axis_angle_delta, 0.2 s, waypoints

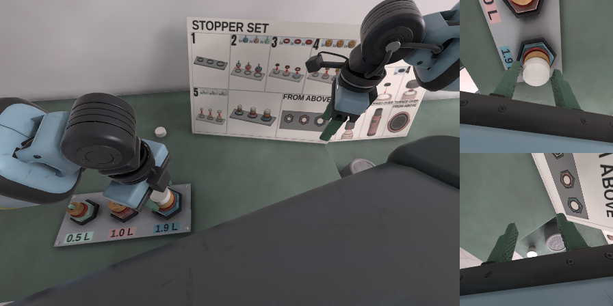R 377 -349 119, 0 0 -100, 78 -63 0, 60. L 359 71 78, 0 0 -100, 80 -60 0, 48. Base. Camera 175 -24 459, 51 -18 -84, -34 -94 0

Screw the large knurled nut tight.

right position: 0.0 0.0 0.1
left position: 0.1 0.1 0.1; rotation: 0.00 0.00 1.00 16.0
